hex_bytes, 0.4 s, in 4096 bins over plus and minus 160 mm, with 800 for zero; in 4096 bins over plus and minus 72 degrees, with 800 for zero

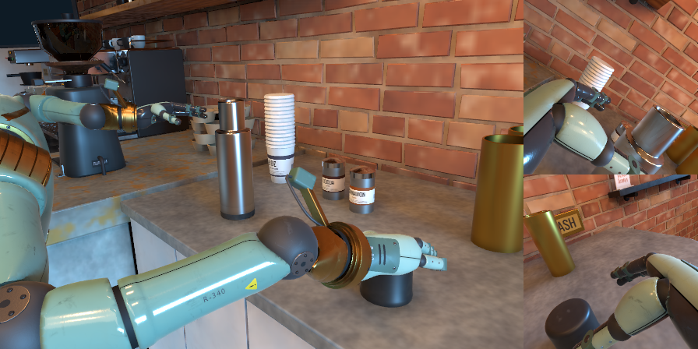R 149 247 458, 22 52 83, 97 -1 -25, 81, tips 13 -10 103, 18 89 104, 3 90 105. L -159 127 879, 90 16 -40, -41 5 -91, 81, tips 13 10 103, 18 -89 104, 3 -89 105. Camera 1333, -1 29 96, 100 4 0

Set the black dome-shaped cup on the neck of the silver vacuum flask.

7D282E8207F181E81700080080080080080080080080080059E79686B85894E7B3000800800800800800800800800800
